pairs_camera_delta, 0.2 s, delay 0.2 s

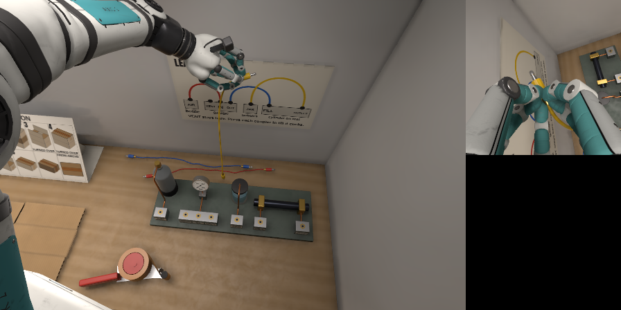R 12 -200 677, 72 22 65, -65 51 56, 10, tips 0 -12 144, 9 -4 143, 10 9 144, -10 9 145, -9 -4 143. Base. Camera 1069, 0 -53 -85

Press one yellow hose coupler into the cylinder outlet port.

position x=+0 y=+0 z=+0 grip=-10 thumb thumb_x=+0 thumb_y=+3 thumb_z=-1 index index_x=-4 index_y=+2 index_z=-2 middle middle_x=-6 middle_y=-5 middle_z=-5 ring ring_x=+7 ring_y=-6 ring_z=-5 little little_x=+4 little_y=+2 little_z=-2 | base forward=+0 left=+0 turn_left=+0.0
